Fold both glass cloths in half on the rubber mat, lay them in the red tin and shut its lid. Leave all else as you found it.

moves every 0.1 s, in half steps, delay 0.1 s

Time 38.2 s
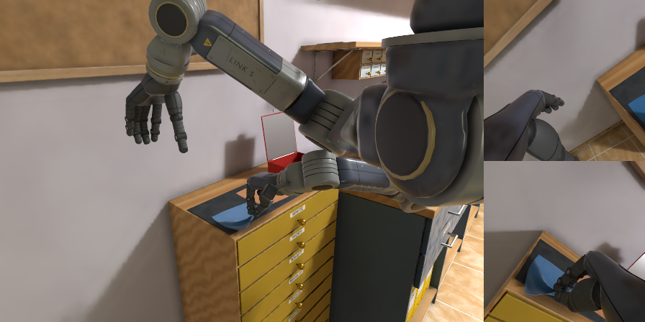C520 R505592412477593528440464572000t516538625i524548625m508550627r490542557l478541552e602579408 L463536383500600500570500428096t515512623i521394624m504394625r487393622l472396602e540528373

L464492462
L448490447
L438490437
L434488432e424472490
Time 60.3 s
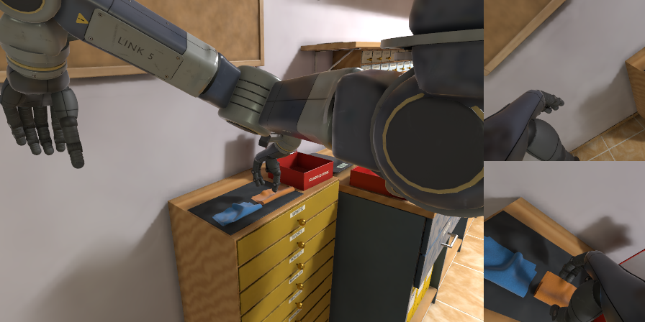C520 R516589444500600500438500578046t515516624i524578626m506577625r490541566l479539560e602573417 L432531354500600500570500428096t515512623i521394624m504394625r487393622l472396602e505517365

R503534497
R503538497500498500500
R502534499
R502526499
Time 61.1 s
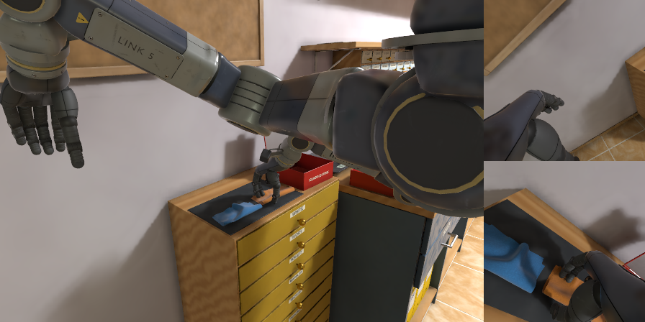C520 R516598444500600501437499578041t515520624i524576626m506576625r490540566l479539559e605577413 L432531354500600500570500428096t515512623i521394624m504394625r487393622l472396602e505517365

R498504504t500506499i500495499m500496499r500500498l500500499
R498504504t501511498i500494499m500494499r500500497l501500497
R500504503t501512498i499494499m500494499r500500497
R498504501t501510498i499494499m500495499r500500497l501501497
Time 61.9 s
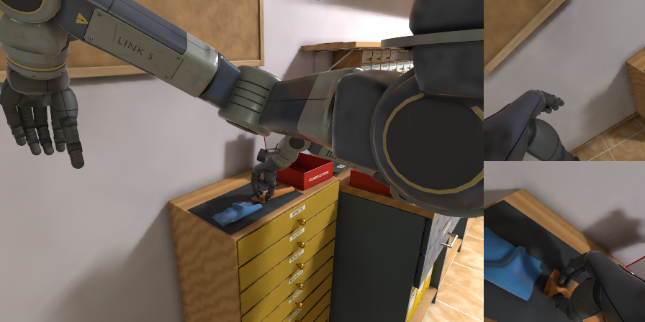C520 R514599446500600501437499578014t516536622i523564624m506565624r490540560l479539554e604576414 L432531354500600500570500428096t515512623i521394624m504394625r487393622l472396602e505517365

R498500501t500504499i500496500m500497499l500501498
R497500503m500497500r500501498
R497500503t500503500i500497500l500501499
R500498503i500498500m500498500r499501499
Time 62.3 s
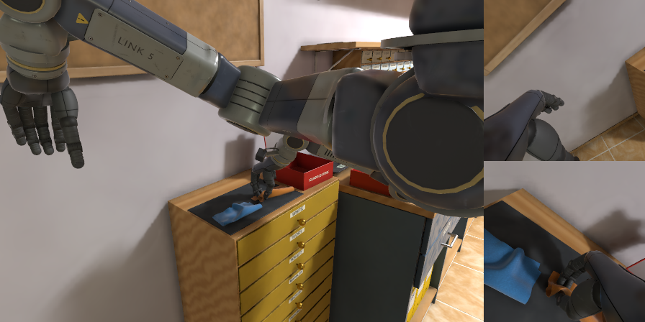C520 R513599447500600500437500578006t516539621i523560624m506561623r490541557l479540552e603575415 L432531354500600500570500428096t515512623i521394624m504394625r487393622l472396602e505517365

R500498503t500503500i500498500m500498500l500501499
R498498504i500498500m500497500r500501499l500501499
Rt500503500i500498500r500502499e499492508
R500498500t500503499i500498500m500497499
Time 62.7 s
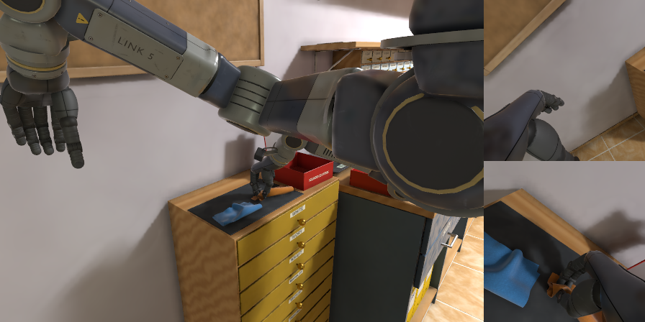C520 R512598448500600500437500578001t516542621i523557624m506559624r490542556l478542551e602575415 L432531354500600500570500428096t515512623i521394624m504394625r487393622l472396602e505517365

Rt500503499i500497500
Rt500503499m500497500
Rt500504499i500497499
Ri500496499
Rt500505499m500498499
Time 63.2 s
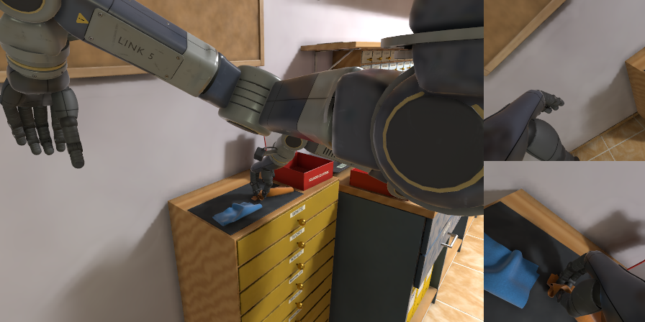C520 R512598448500600500437500578000t516542622i523556624m506556624r490543556l478542551e602574416 L432531354500600500570500428096t515512623i521394624m504394625r487393622l472396602e505517365

Ri499496499m500497499
Rt500506498i499496499
hold
R503492500i499495499m499497499
R504480502500500503500
R508464504496500508500t500507498
R515450509494500515500m500497499
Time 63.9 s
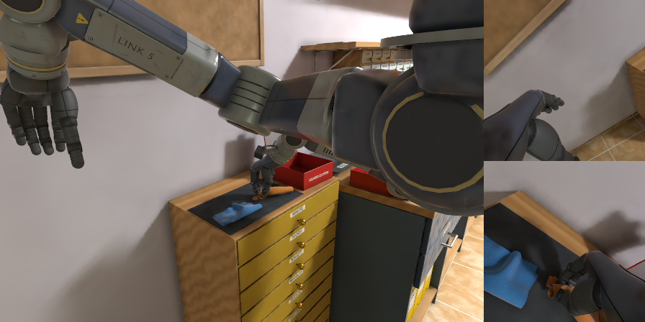C520 R513597448499600500437500578000t516542622i523556625m506555624r490543556l478542551e602574417 L432531354500600500570500428096t515512623i521394624m504394625r487393622l472396602e505517365

R521438513491500520500i499495498
R527430517489498524500t500508497i499494498
R529418520490498526500
R529406520491498523500e515484524
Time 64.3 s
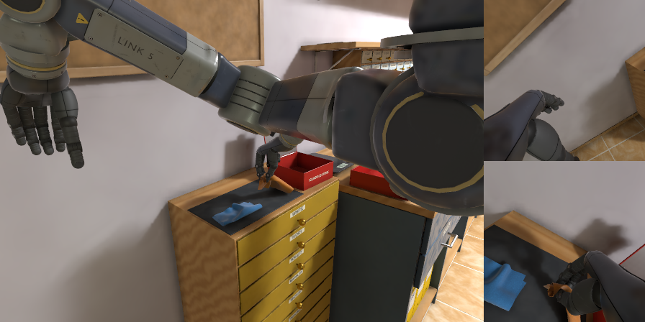C520 R516584451485599494437496578000t516542623i523556625m506555624r490543556l478542551e606574417 L432531354500600500570500428096t515512623i521394624m504394625r487393622l472396602e505517365

R528406518491498520500t500507498e510476531
R524418514491500518500i499495498e506478526
R515444509495500512500
R508476504t500506498
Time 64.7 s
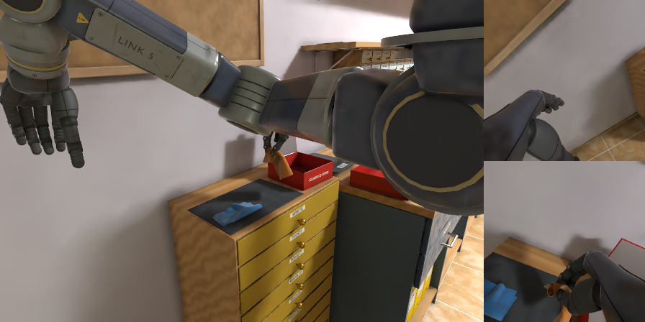C520 R521564455469594487438491578000t516542623i523555625m506555624r490543556l478542551e609571422 L432531354500600500570500428096t515512623i521394624m504394625r487393622l472396602e505517365

Rt500505498
Rt500504499i500496499
Rm500498500
Rt500504499
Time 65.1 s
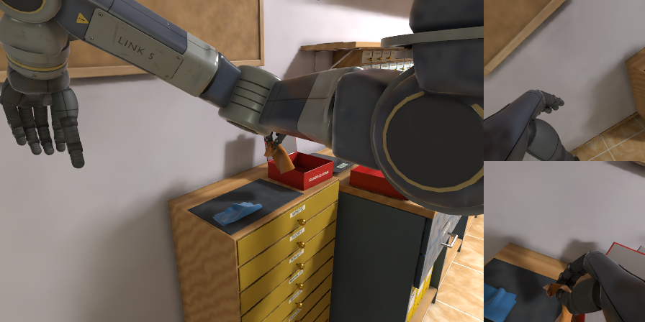C520 R522561456468594486438490578000t516542623i523556625m506555624r490543556l478542551e609570423 L432531354500600500570500428096t515512623i521394624m504394625r487393622l472396602e505517365

Rt500503499l500500501
Rt499501499i499497499m500499499r500499501
Rt499500500i499498500m500499500r500499503l501499502
Rr500499503l501499503
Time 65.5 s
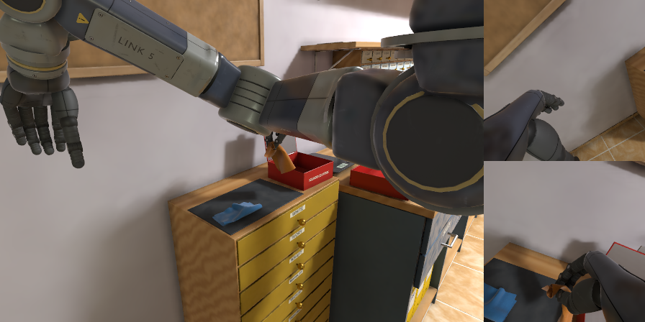C520 R522561456468594486438490578000t516541623i524555625m506554625r490543556l478542551e609570423 L432531354500600500570500428096t515512623i521394624m504394625r487393622l472396602e505517365

Rm500501500r500499503l501499503
Rt500501500i500499499m501500500r500499503l500499503
Rr500499503
Rt499500500l500499502
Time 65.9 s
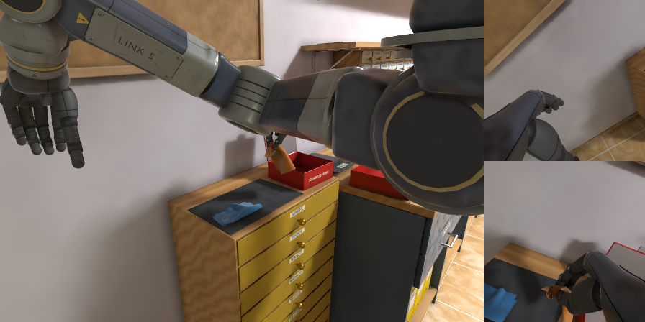C520 R522562456468594486438490578000t515540624i523554625m506555625r490541560l479540555e609570423 L432531354500600500570500428096t515512623i521394624m504394625r487393622l472396602e505517365

Rm499500500r500500502
Rl501500501
Rl501500501
Rr500500501
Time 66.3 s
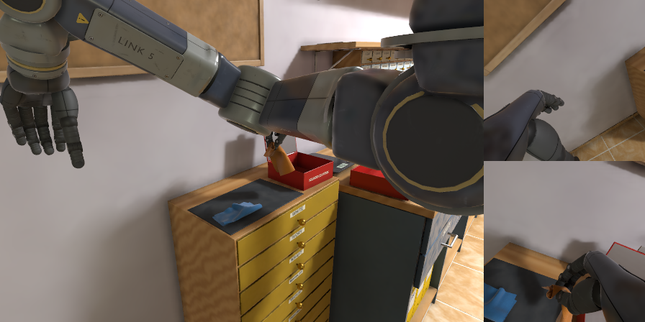C520 R522562456468594486438490578000t515540624i523554625m506555625r490541563l479539557e609570423 L432531354500600500570500428096t515512623i521394624m504394625r487393622l472396602e505517365

Rt501500500l500500501
hold
hold
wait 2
R504496502r500500501
